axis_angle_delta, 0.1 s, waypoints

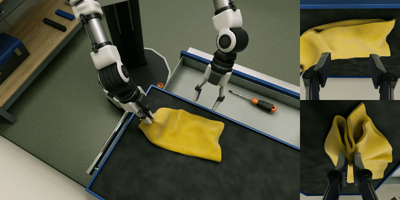R 758 -65 1036, 30 32 -90, -74 67 0, 7. L 773 135 1065, 34 -37 -86, 74 67 1, 58. Camera 1087 -117 1766, -47 9 -88, 28 96 -5

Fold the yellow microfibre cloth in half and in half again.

right position: -1.0 1.0 -0.5; rotation: 0.05 -0.49 0.87 0.6; gripper: 0.4
